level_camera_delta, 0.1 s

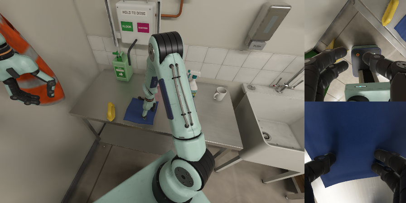R -30 793 567, -6 100 6, 48 -2 88, 72, tips 0 -49 177, 15 46 178, -15 45 178. L -450 372 351, 0 100 0, 84 0 54, 29, tips 0 26 177, 15 -25 178, -15 -25 178. Camera 817, 0 76 65, 100 0 0

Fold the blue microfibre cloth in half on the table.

R501507497500500499497t500503500i500497500m500497500 L501501501500500500501t500500500i500501501m500501501
